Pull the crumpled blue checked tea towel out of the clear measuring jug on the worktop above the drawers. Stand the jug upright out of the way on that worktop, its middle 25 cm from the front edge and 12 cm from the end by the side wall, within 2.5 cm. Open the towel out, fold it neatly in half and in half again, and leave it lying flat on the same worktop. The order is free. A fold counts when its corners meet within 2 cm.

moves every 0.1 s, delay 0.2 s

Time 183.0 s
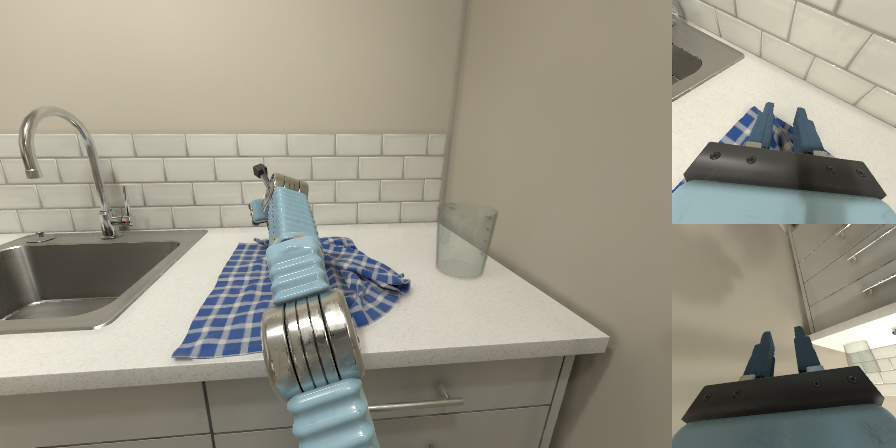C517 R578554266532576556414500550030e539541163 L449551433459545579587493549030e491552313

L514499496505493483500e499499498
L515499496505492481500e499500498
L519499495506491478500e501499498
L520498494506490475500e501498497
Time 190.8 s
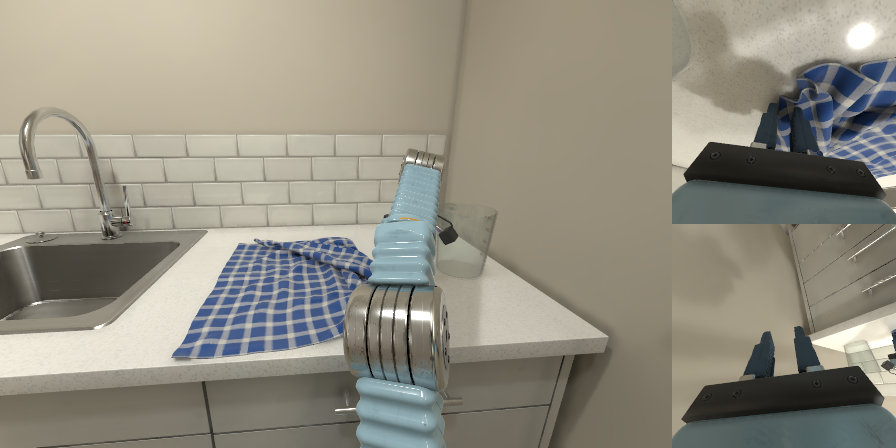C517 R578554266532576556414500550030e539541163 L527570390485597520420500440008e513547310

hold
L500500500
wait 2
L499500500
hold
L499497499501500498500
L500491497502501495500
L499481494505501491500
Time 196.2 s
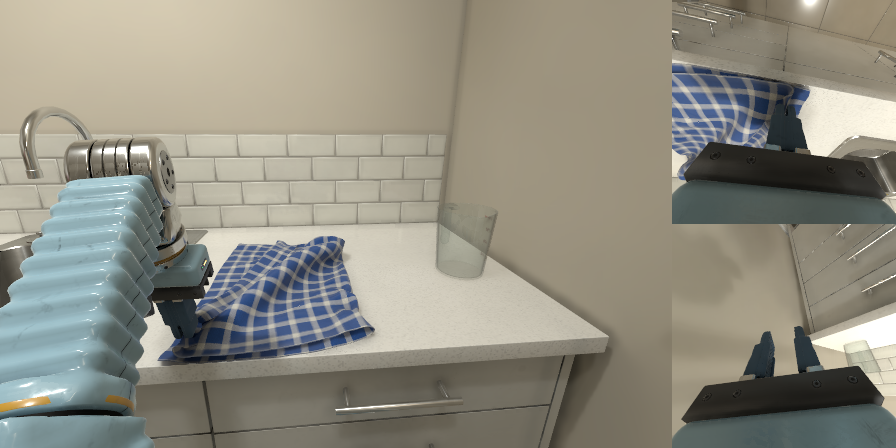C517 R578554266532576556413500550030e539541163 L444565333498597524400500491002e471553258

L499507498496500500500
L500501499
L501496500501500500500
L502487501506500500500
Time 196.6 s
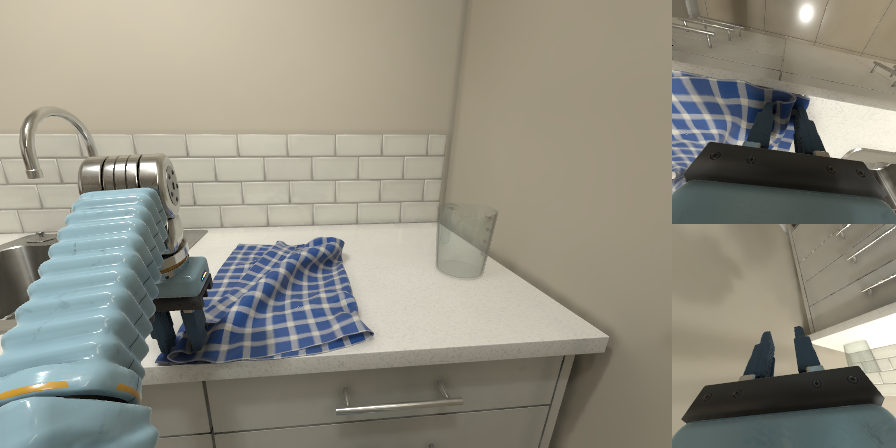C517 R578554266532576556414500550030e539541163 L443569332498598518400500491031e470553259

L503479501510500501500
L503472502513500502500
L504470503514500501500
L503475503511500501500
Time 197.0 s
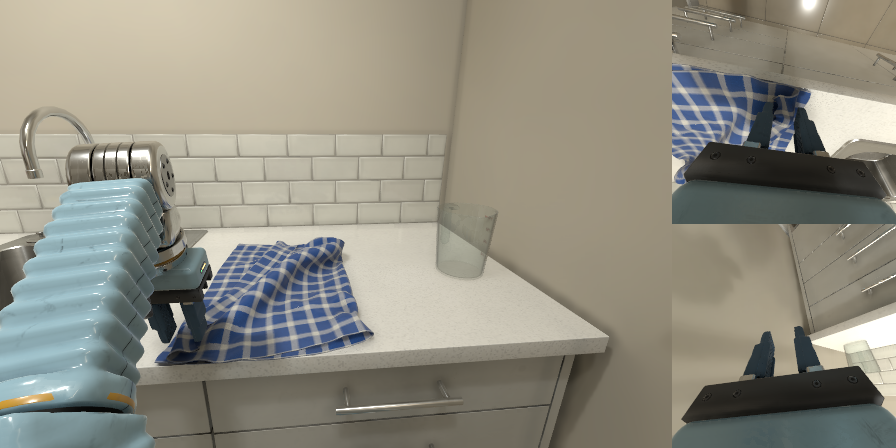C517 R578554266533576556414500550030e539541163 L444562333497596529400499491031e471553257

L502482502508500501500
L501491501
hold
hold
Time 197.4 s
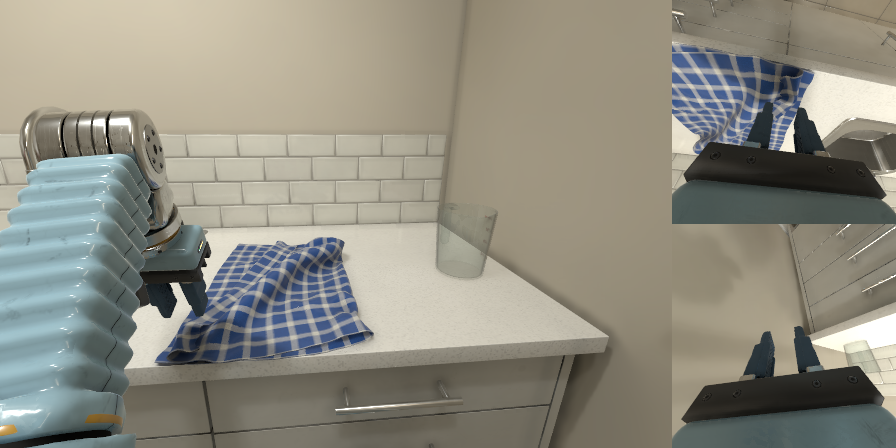C517 R578554266533576556414500550030e539541163 L445555334496591540400499491031e472553255

hold
hold
hold
L501499500
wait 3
L500499500
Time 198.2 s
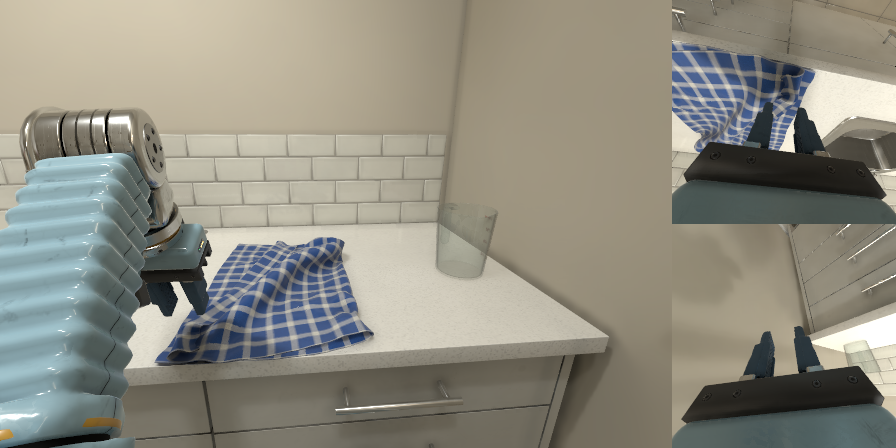C517 R578554266533576556414500550030e539541163 L445555334496591540400499491031e472553255

L500499501500502500500
L502498505501505502500
L504497509501509505500
L506495515501515508500e502496509
L508494521500520511500e504494513
L511494526501525514500e505494516
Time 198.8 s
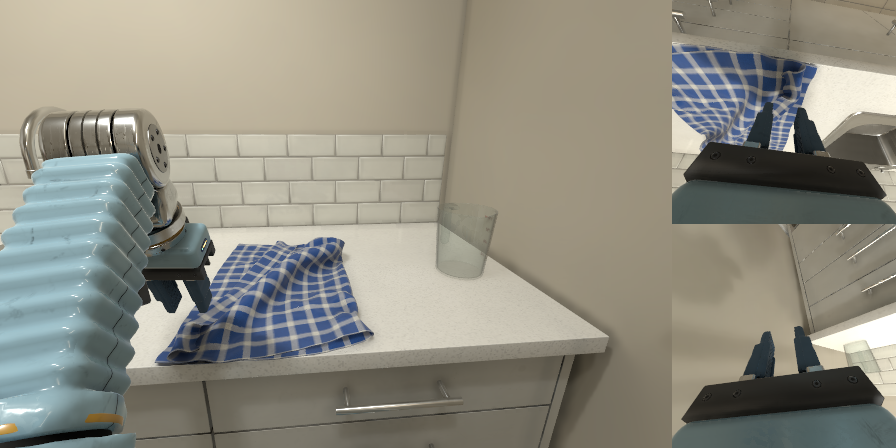C517 R578554266532576556414500550030e539541163 L446555337496591541400495500031e472553257

L515494530501529517500e504495517
L518493534501534519500e505494520
L521492537501537521500e506493522
L524492540501540523500e508493523
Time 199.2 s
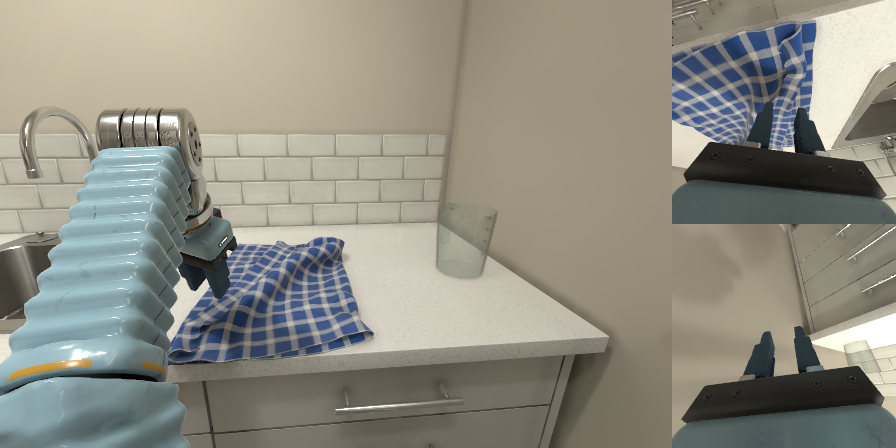C517 R578554266533576556414500550030e539541163 L451553348493590544410475535031e474550264

L527491541501541525500e509494524
L530492542501543527500e510494525
L533492542501545528500e511494524
L536492541501545529500e513495524
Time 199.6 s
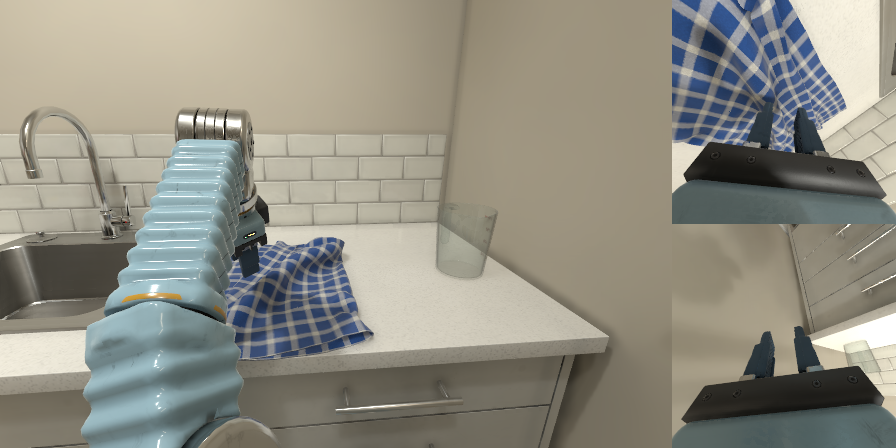C517 R578554266533576556414500550030e539541163 L461550364490587549454452575031e477548274

L538493539501543528500e513495523
L539494537501542528500e514496522
L539494534501540527500e514497520
L537494530502537526500e513498518
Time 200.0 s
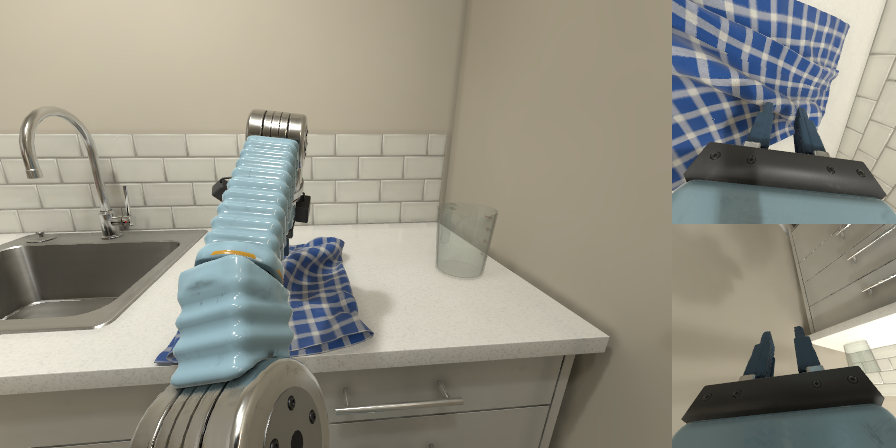C517 R578554266533576556414500550030e539541163 L476548381490582556526448581031e483546284

L536495526502534524500e513498516
L534495523502531522500e512498514
L530496519502527520500e510499512
L525496515502522516500e508500509
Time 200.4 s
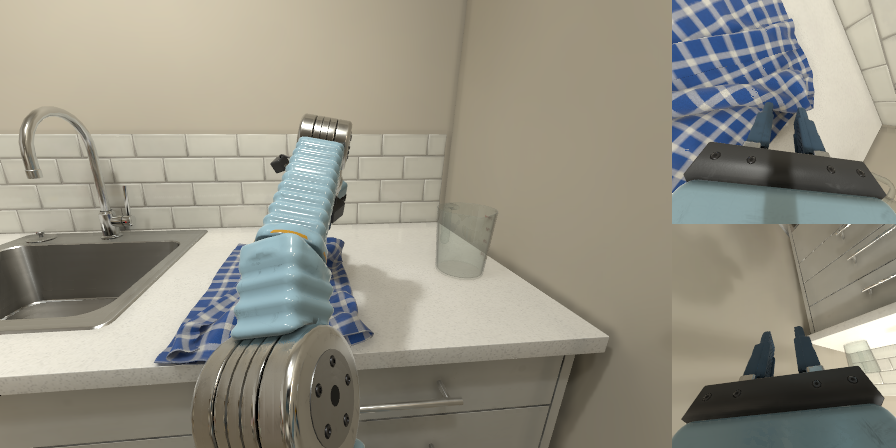C517 R578554266532576556414500550030e539541163 L491546393491578562577466554031e489545291

L520497511502517513500e507500507
L513498507501512509500e505500505
L508498504501507505500
hold
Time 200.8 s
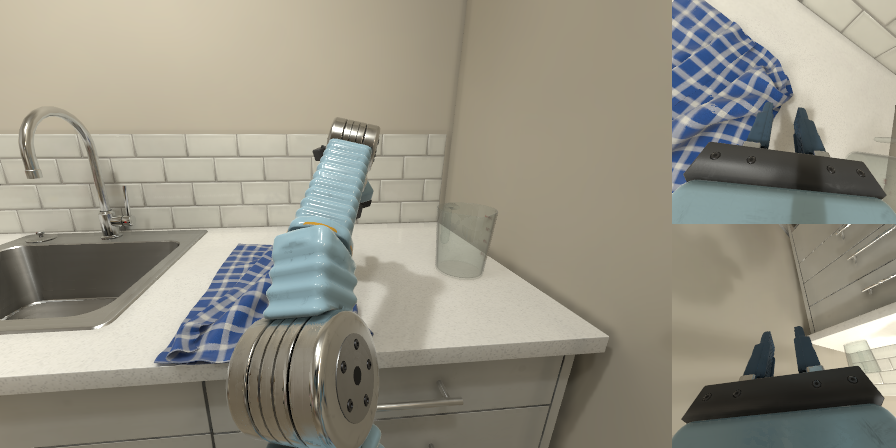C517 R578554266532576556414500550030e539541163 L501545399493575566595484528031e492545295

hold
hold
L499499499500500500500
hold
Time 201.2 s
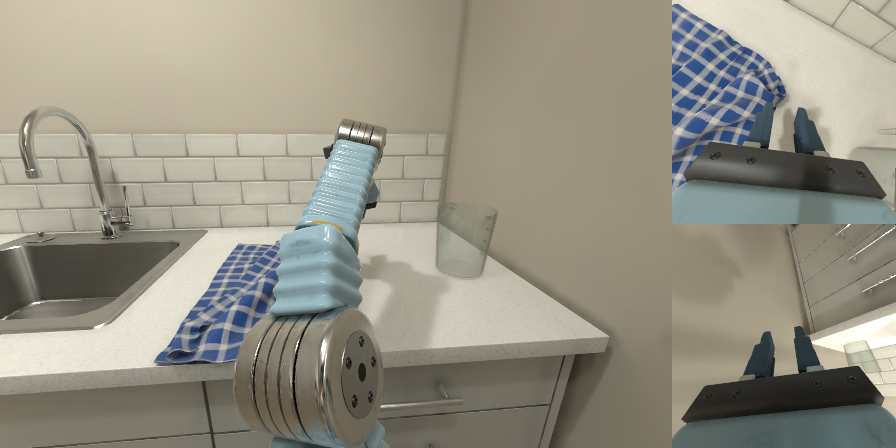C517 R578554266532576556414500550030e539541163 L502545400494574567596487524031e492545295

L499499501500499500506
L498501504499496501500
L497504511498492502500
L495507518497488504500
L494510524497486505500
L493511526497484506500
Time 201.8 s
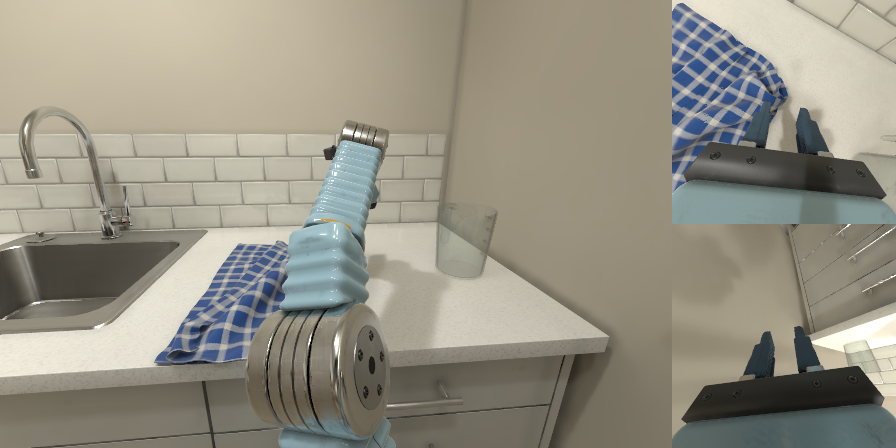C517 R578554266532576556414500550030e539541163 L502547403487575564594489531037e498545300

L493512525498484506500
L494514521499486505500
L495516516500490504500
L497518510500494502500
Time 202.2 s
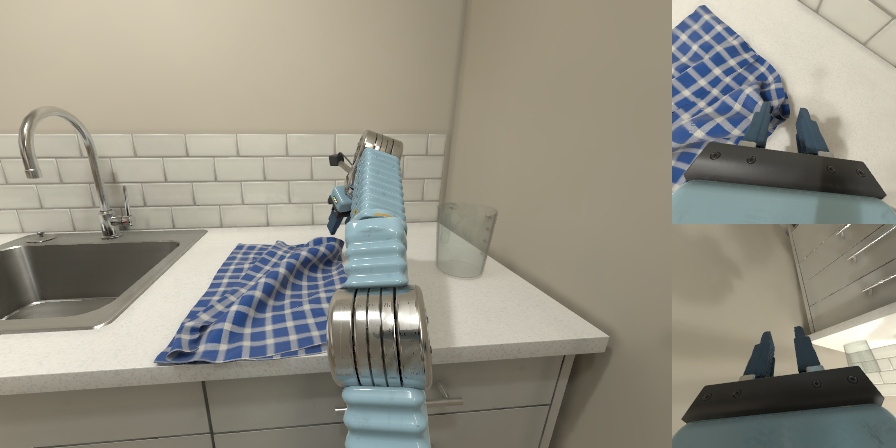C517 R578554266532576556414500550030e539541163 L499553413469576556586498551037e513548312

L498518505500497501462
L499514501
L499508500
L500503499
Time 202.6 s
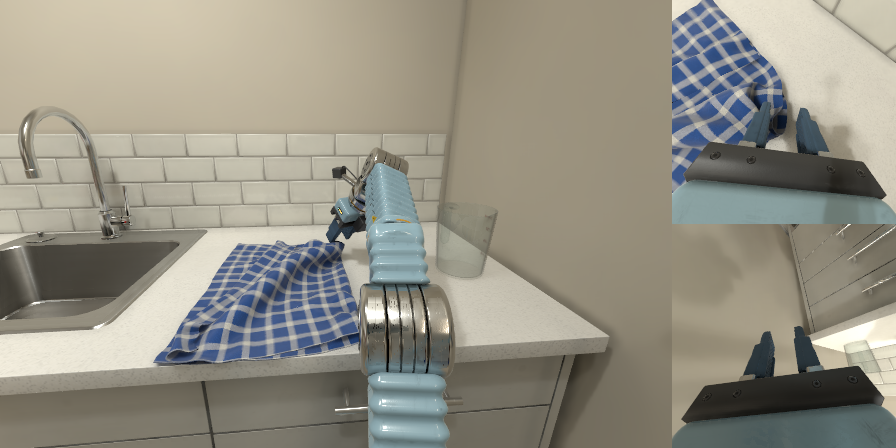C517 R578554266532576556414500550030e539541163 L498560418462576553582500558025e514548313

L499500499
hold
hold
hold
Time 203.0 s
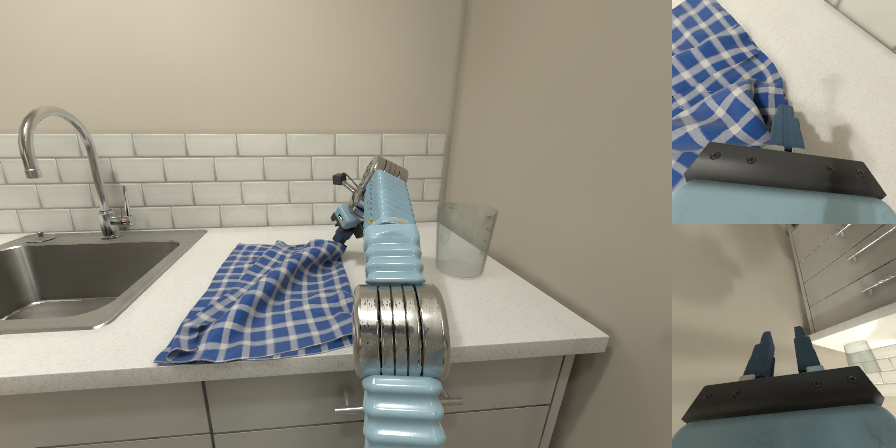C517 R578554266532576556414500550030e539541163 L498562418462576553582500558000e513548313

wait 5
L499498498
hold
hold
hold
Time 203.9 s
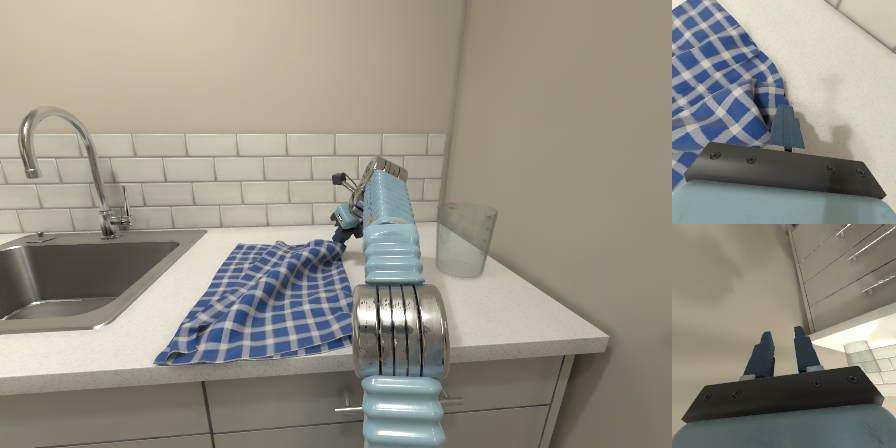C517 R578554266532576556414500550030e539541163 L498562418462576553582500558000e513548312

L499496499500500500540
L499495499
L499494499
L500495499
hold
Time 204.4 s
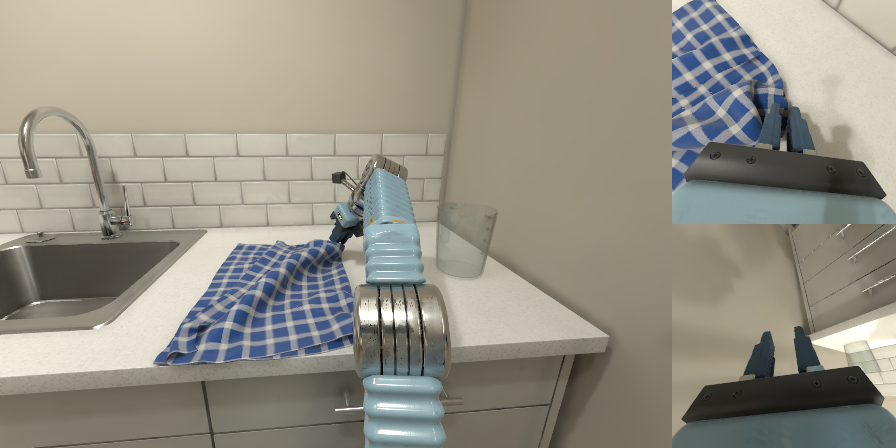C517 R578554266532576556414500550030e539541163 L498561418462576553582500558029e514548313

hold
L499498499
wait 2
L499501498499500499500
L500505498497500497500
L500511497496500497500
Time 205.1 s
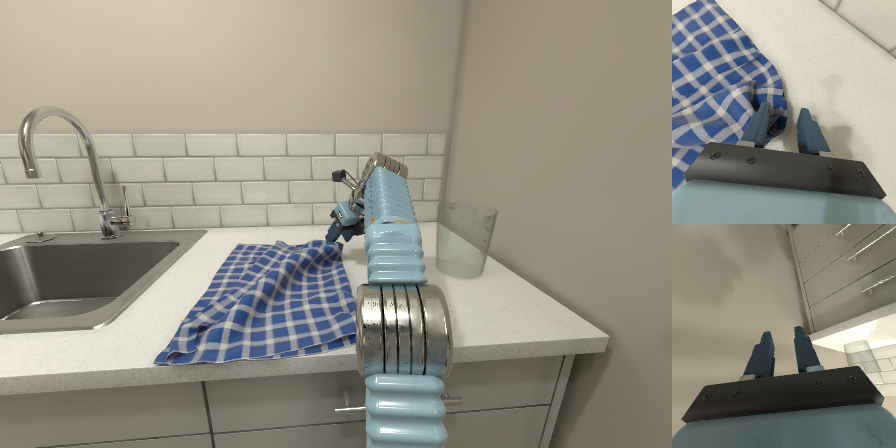C517 R578554266532576556414500550030e539541163 L498561418462576553582500558040e514548313

L500514497496500497500
L499513497
L499509499
hold
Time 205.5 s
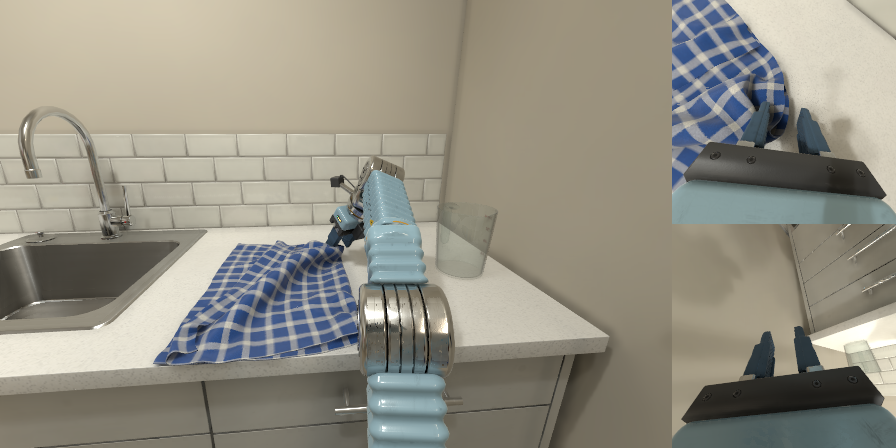C517 R578554266532576556413500550030e539541163 L498566417465580549582500558040e514549314

hold
hold
hold
hold
L499499499
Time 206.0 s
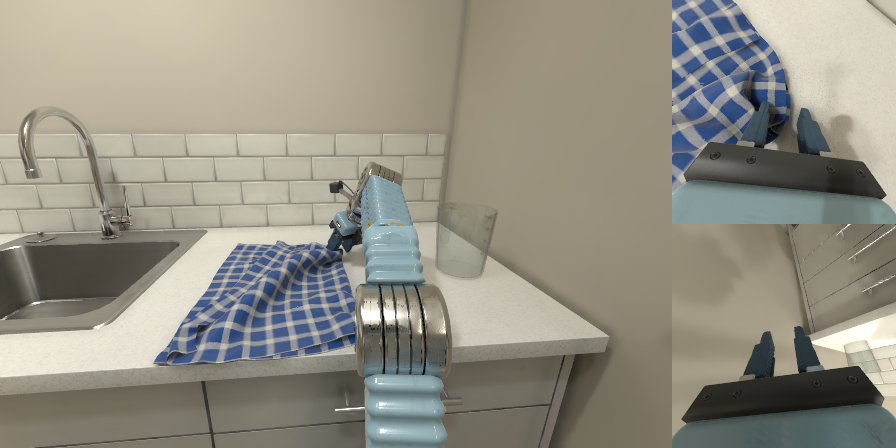C517 R578554266532576556414500550030e539541163 L498568417465580549582500558040e514548313

L499500499
L498500500
L498500500
L499500500
L499500499500500500460
hold
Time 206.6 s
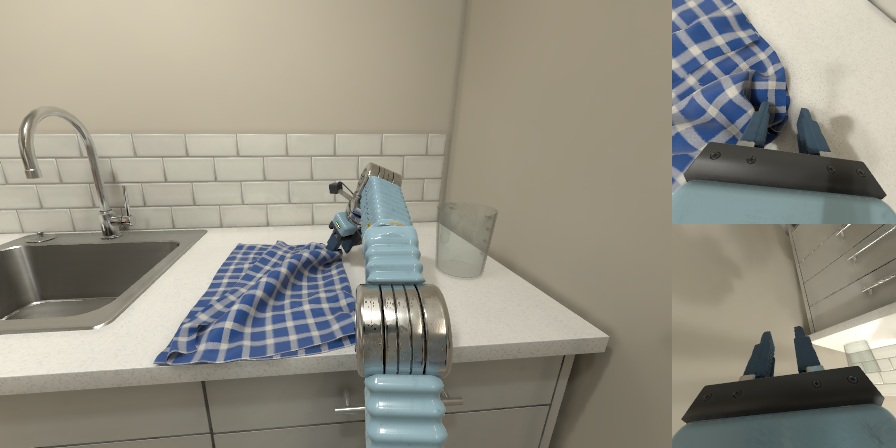C517 R578554266532576556414500550030e539541163 L498568417465580549582500558040e514548313

hold
L500499500
hold
L499501500
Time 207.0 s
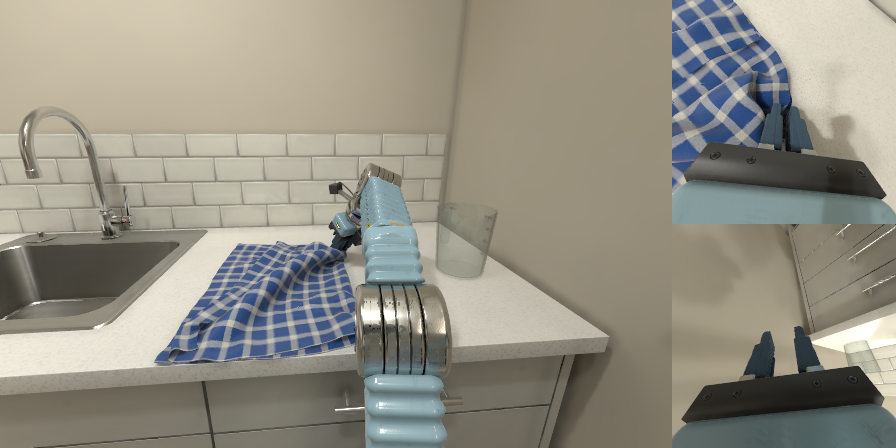C517 R578554266532576556414500550030e539541163 L498568417465580549582500558003e514549314

L499501500
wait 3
L500497502501501501500
L501493505503501502500
L502489511506502504500
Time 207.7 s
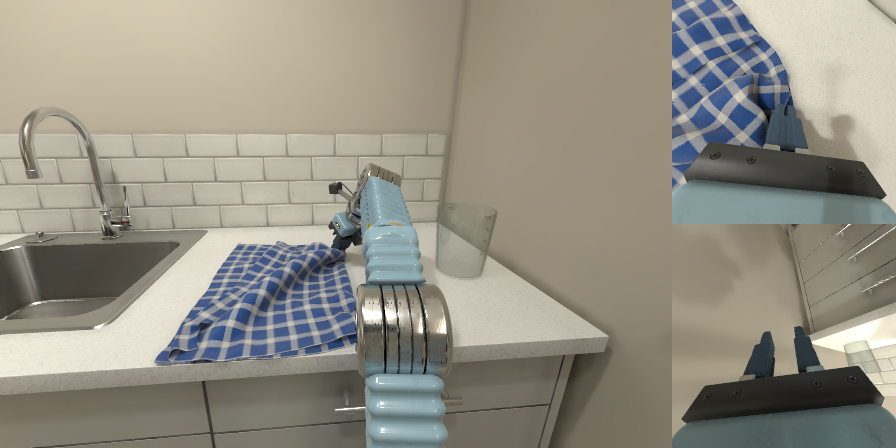C517 R578554266532576556414500550030e539541163 L498568418465580549582500557003e514549314

L503486516509503505500
L504487524511504506500
L504490530512505507500
L504495532512505507500
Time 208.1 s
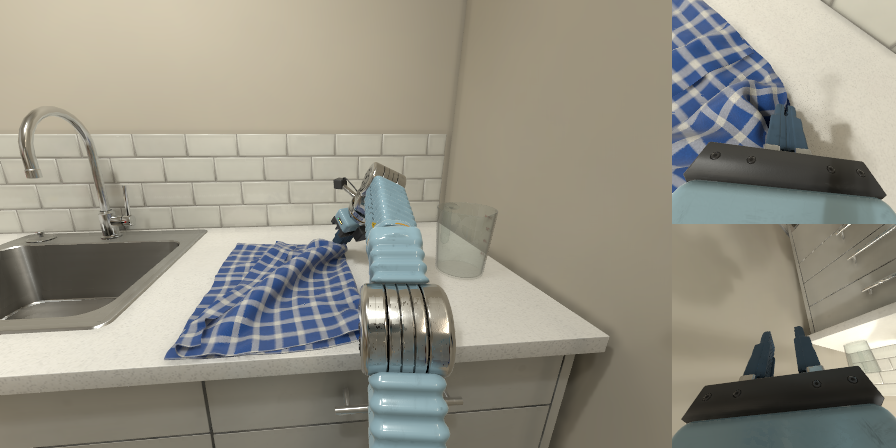C517 R578554266532576556413500550030e539541163 L499564424462572559584500554003e516549315

L504498531512505507500
L504502527511505506500
L503504523509505505500
L502503516507504503500
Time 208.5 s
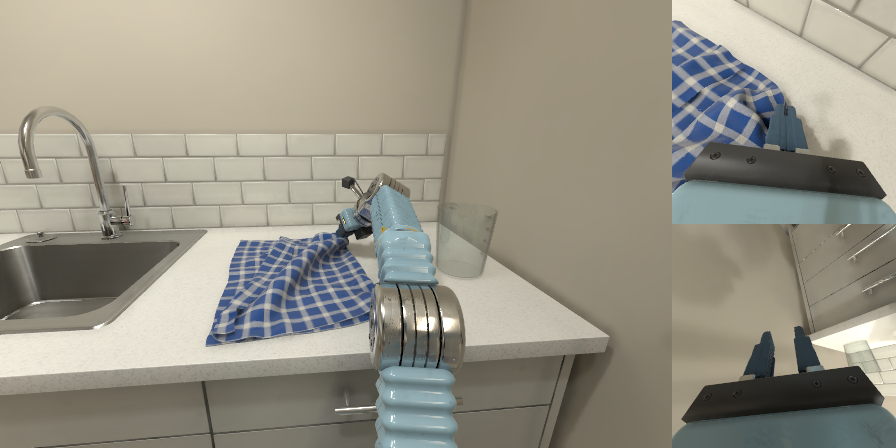C517 R578554266532576556413500550030e539541163 L501564437460558571587500549003e519551318

L501502510504503502500
L500500504502502501500
hold
hold
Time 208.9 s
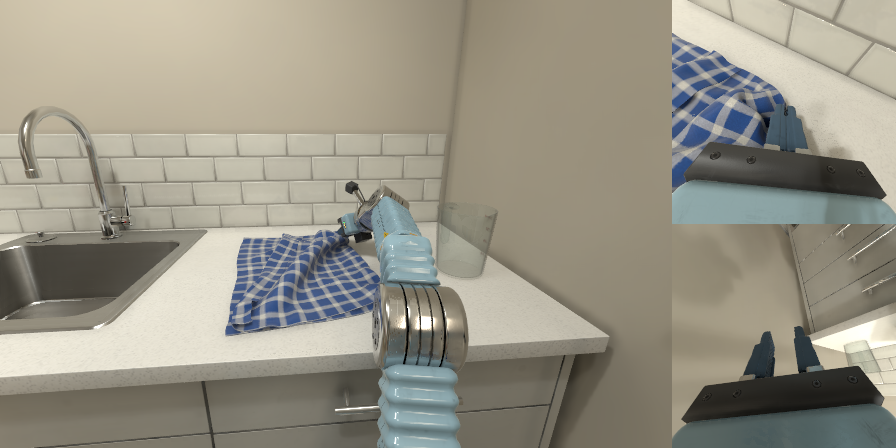C517 R578554266532576556414500550030e539541163 L502565442461552576589500545003e520552319

L499498499
hold
L499499499
L499501499
L499502499501500500527
L499502500
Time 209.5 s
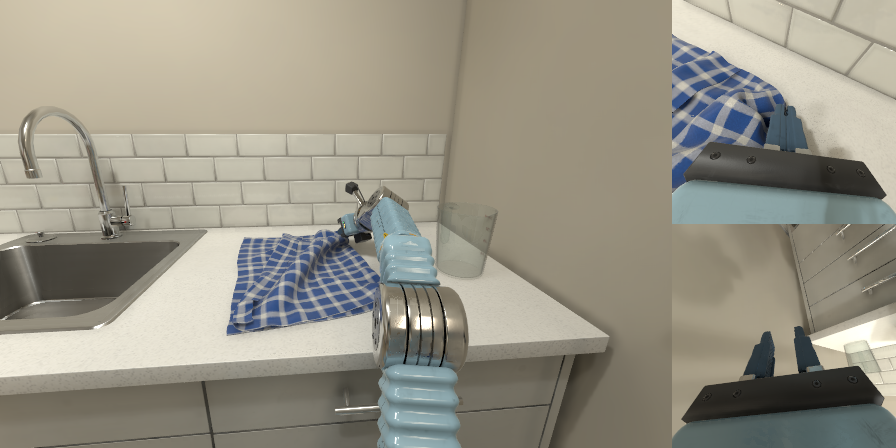C517 R578554266532576556414500550030e539541163 L502566442461552576589500545003e520552319

L500500499500500500500
L500495497
L501487494
L502478492
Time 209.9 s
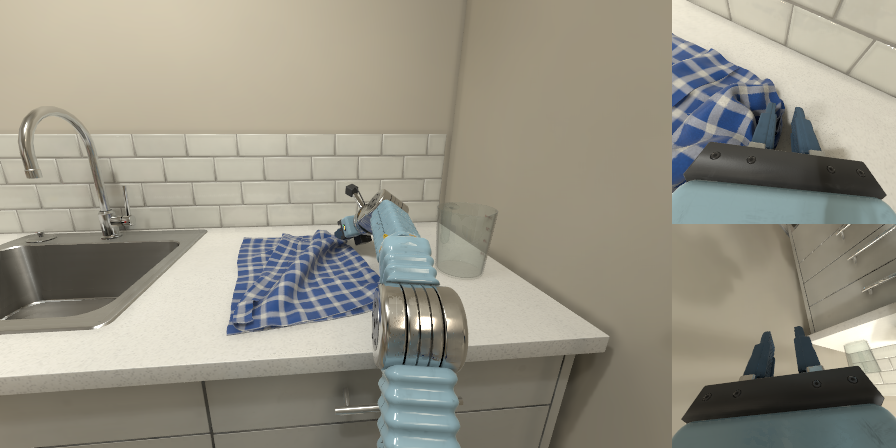C517 R578554266532576556414500550030e539541163 L502567442461552576589500545030e520551318

L504471488
L506467483499501498500
L508470477496502496500
L509477469493504493500
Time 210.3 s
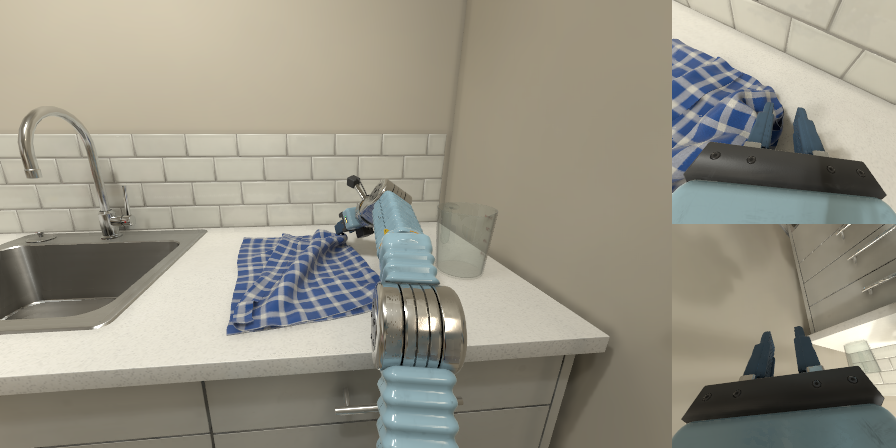C517 R578554266532576556414500550030e539541163 L503558438462552576589500545030e519550317

L512484462490506491500
L512487457488507489500
L514490454486508488500
L514491453486508487500
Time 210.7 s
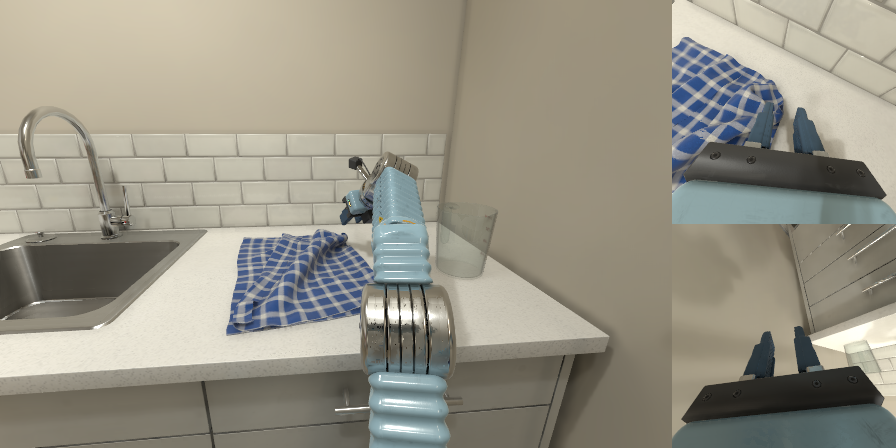C517 R578554266532576556414500550030e539541163 L508550426472563573592495539030e513548312

L514491452486508488500
L514493452486508489500
L513498451486507492504
L513504448486505496500
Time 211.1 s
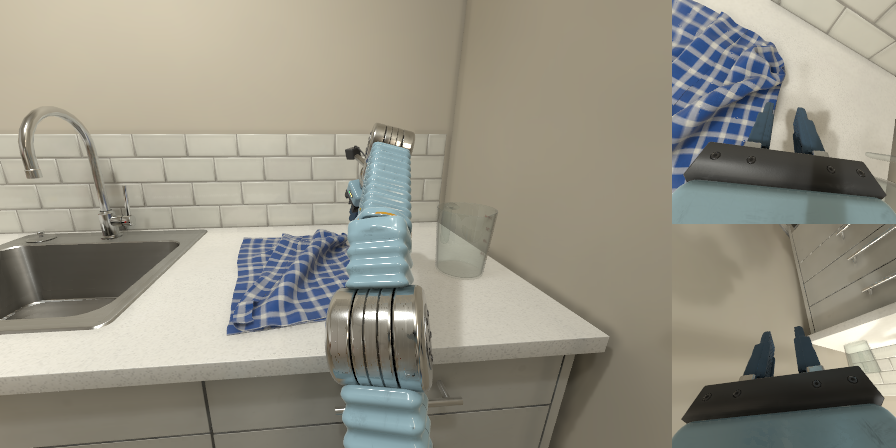C517 R578554266532576556414500550030e539541163 L513546408491578562594487531030e506546307

L513510444486503500500
L514514442486502502500
L513515444486502504500
L512515447487502505500
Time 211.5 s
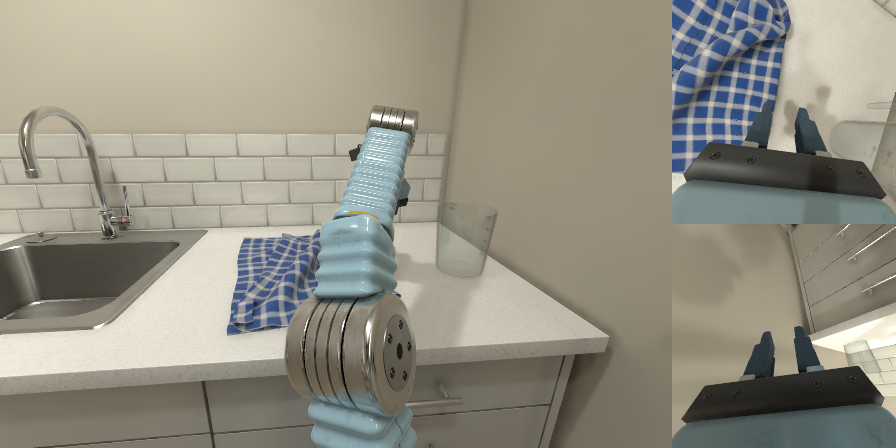C517 R578554266532576556414500550030e539541163 L519549387498588547595488527034e497544298

L509513455489502505500
L507509467492501503500
L504505480494501502500
L502501491
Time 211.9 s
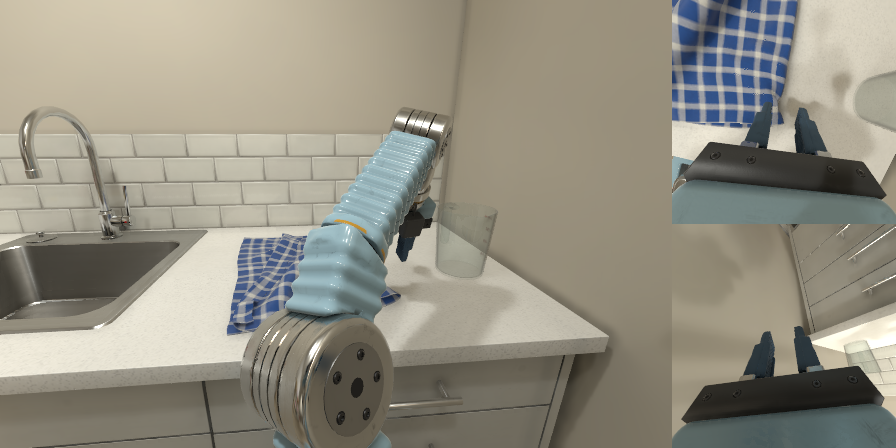C517 R578554266532576556414500550030e539541163 L523554368493594533597498526034e491544293

L500500496
hold
hold
L499503501498498499503
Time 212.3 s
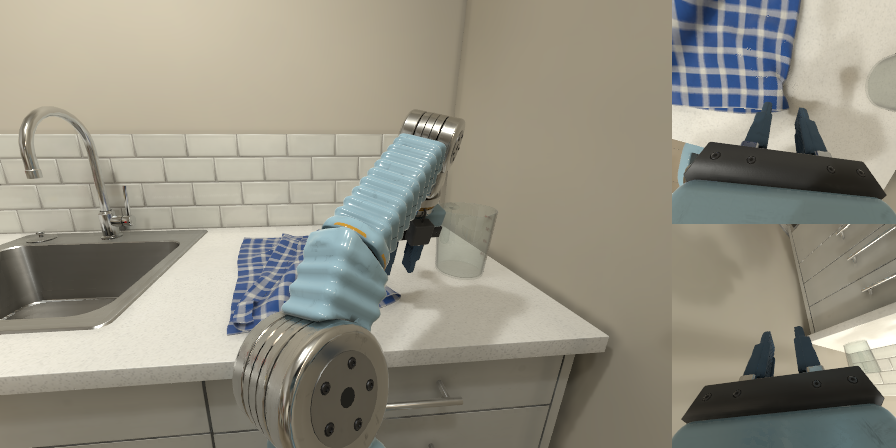C517 R578554266532576556414500550030e539541163 L524556365492595530597500525034e491544292

L498508502495497498500
L497516504491496497500
L496521505489495496500
L496524505489495497500
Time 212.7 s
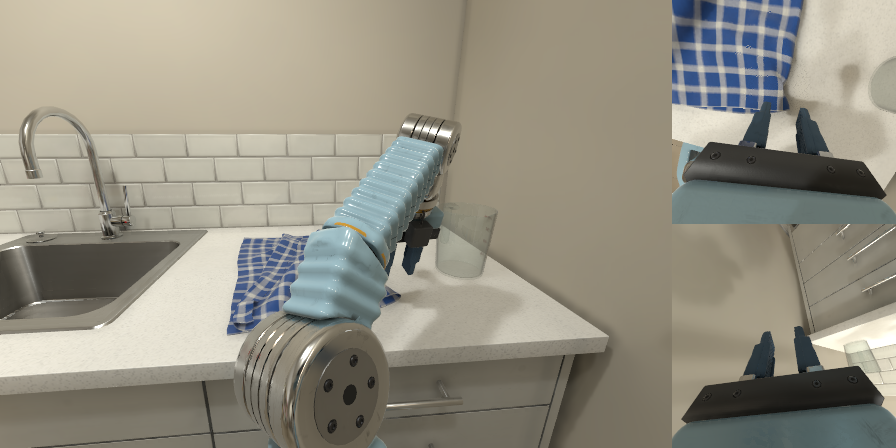C517 R578554266532576556413500550030e539541163 L524558365493597525596500528037e492544294

L497522503492496498500
L498517501
L499511499499499499500
L499504499
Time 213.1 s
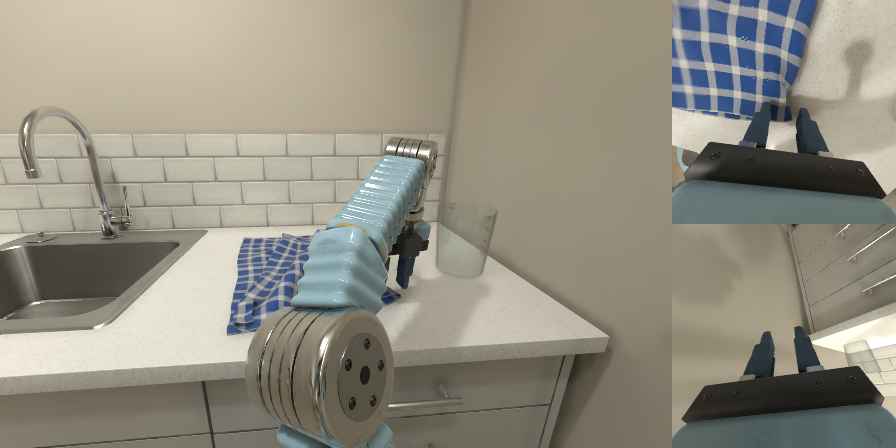C517 R578554266532576556413500550030e539541163 L523568367496599511594500533037e493545296

hold
hold
hold
L499499499
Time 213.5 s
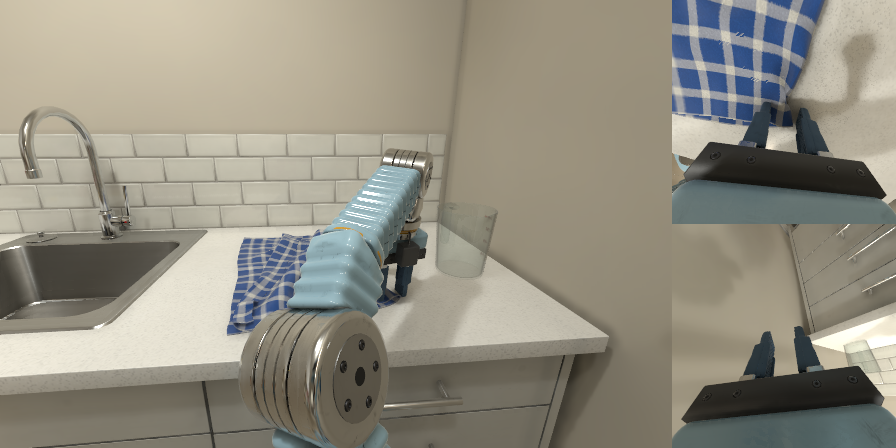C517 R578554266532576556414500550030e539541163 L522570367496599511594500534037e492545296

L499500499
L499501499
hold
hold
L500501500500500500463
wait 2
L500500499
hold
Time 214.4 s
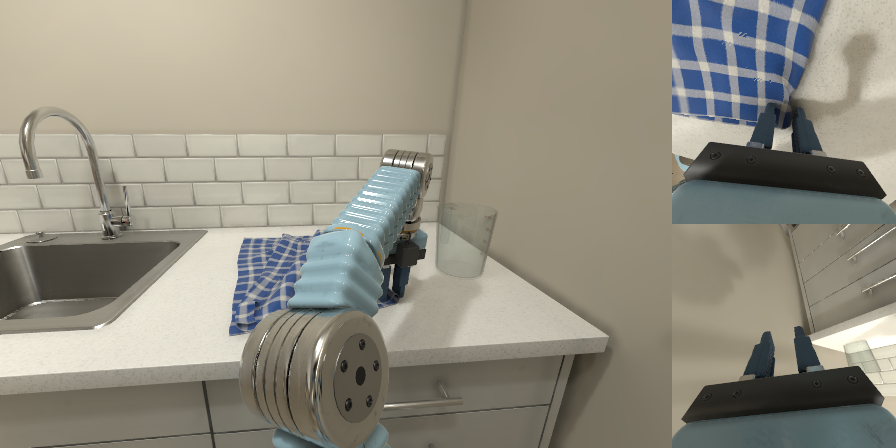C517 R578554266532576556414500550030e539541163 L522570368496599511594500534013e493545296

hold
hold
L499501499
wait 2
L501499497501501500500
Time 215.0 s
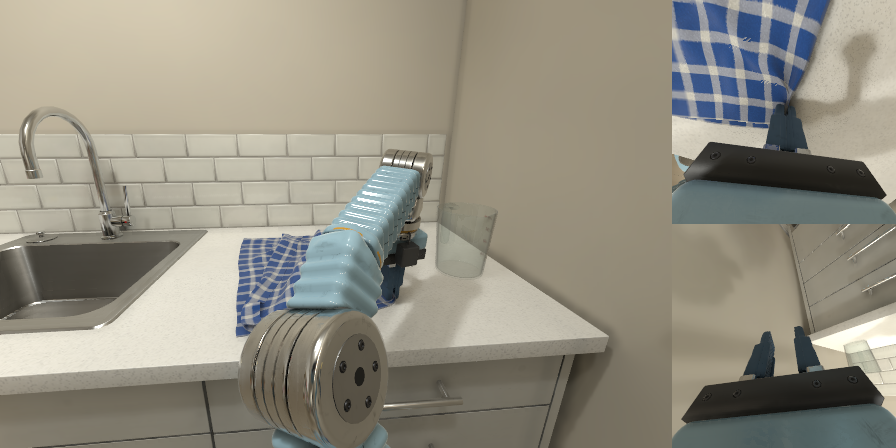C517 R578554266532576556414500550030e539541163 L522570367496599511594500534003e492545296

L503497493501501501500
L506495486501502501500
L509494480501503501500
L510495475501504500500
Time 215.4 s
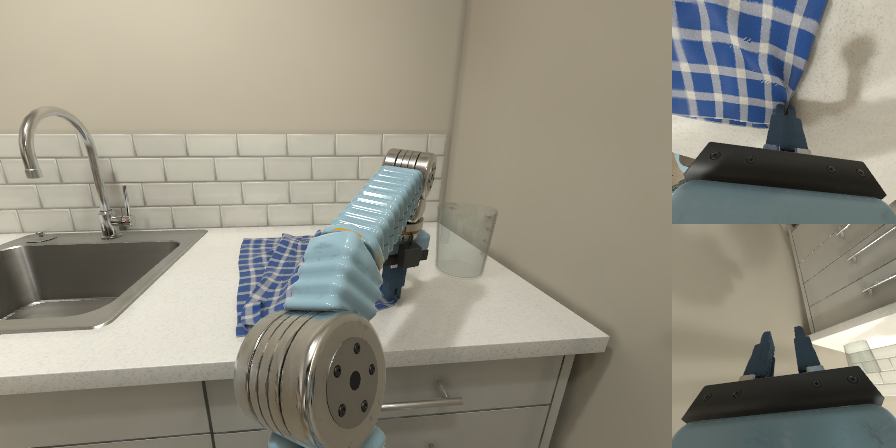C517 R578554266532576556414500550030e539541163 L524570365495599512595500533003e491545294

L512497472500504500500
L512499471500505499500
L513499471500505499500
L511499472500505499500
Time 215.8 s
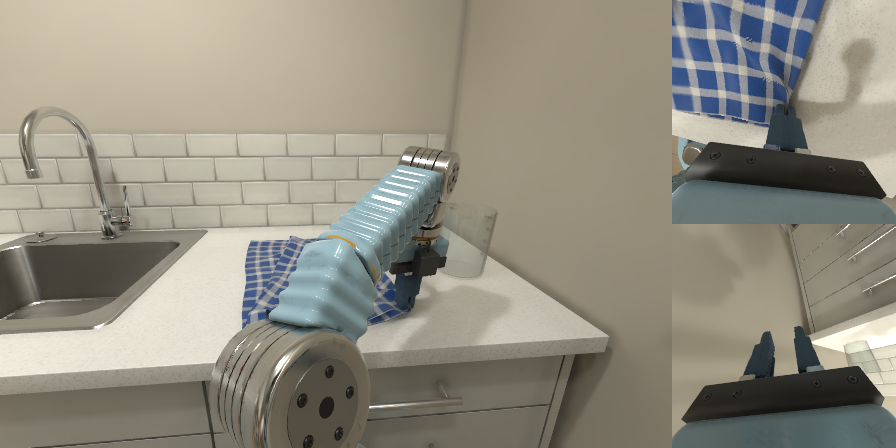C517 R578554266532576556414500550030e539541163 L528569355496599514596500527003e486545290

L510499474499505500500
L508499480499505500500
L506499486
hold
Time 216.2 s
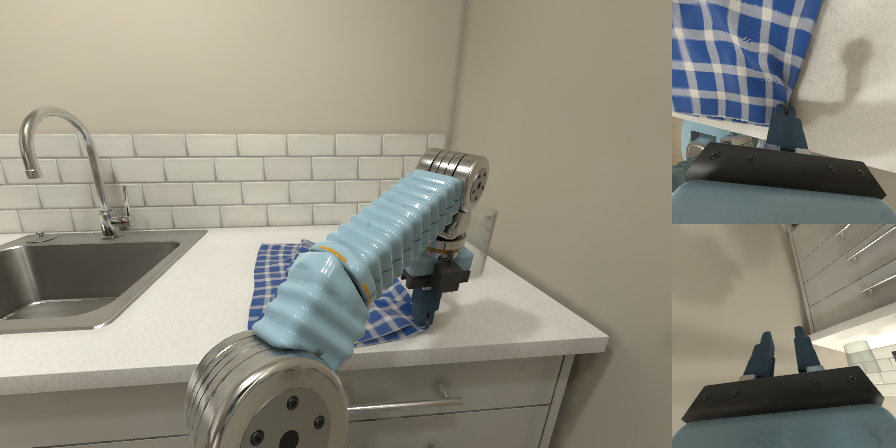C517 R578554266532576556414500550030e539541163 L533569345497599514598500520003e483546287

L500498497500501500500
hold
hold
hold
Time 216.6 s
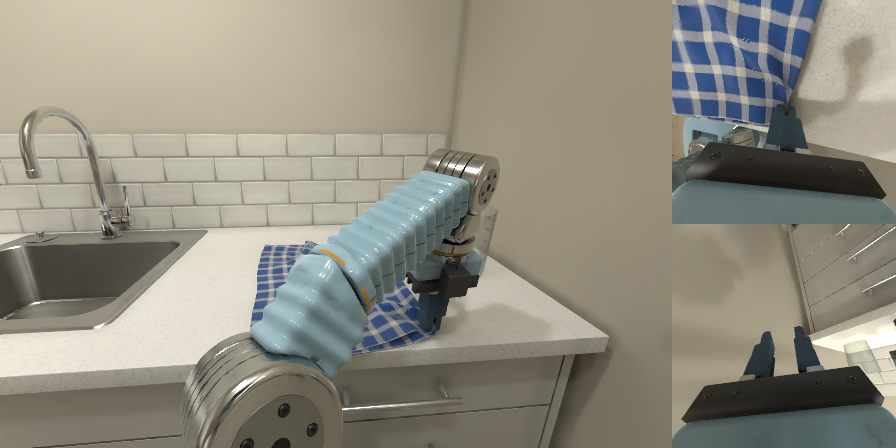C517 R578554266532576556414500550030e539541163 L533569343497599514598500519003e482546287

L500500499500500500527
hold
L499500499
hold
L499494499
